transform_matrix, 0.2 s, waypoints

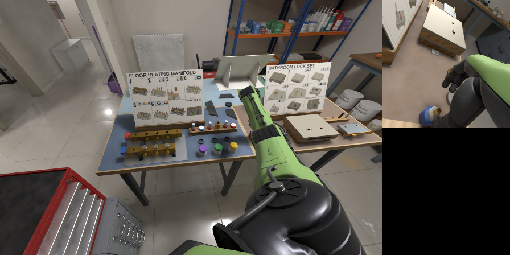R 401 -676 101, 0 0 -100, -69 -72 0, 54, tips 15 12 124, 24 81 126, 6 81 126, -10 41 66. Base. Head -33 46. Camera 117 -45 679, 58 -38 -72, -55 -84 0
matrix: 0.721 -0.693 0.003 0.401 -0.693 -0.721 0.002 -0.676 0.001 -0.003 -1.000 0.101; gripper: 0.054; thumb: 0.015 0.012 0.124; index: 0.024 0.081 0.126; middle: 0.006 0.081 0.126; ring: -0.010 0.041 0.066
base: 0.000 0.000 0.000
head: -0.581 0.801

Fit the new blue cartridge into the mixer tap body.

matrix: 0.723 -0.691 0.003 0.398 -0.691 -0.723 0.002 -0.668 0.001 -0.004 -1.000 0.061; gripper: 0.055; index: 0.024 0.082 0.126; middle: 0.006 0.082 0.126
head: -0.578 0.800
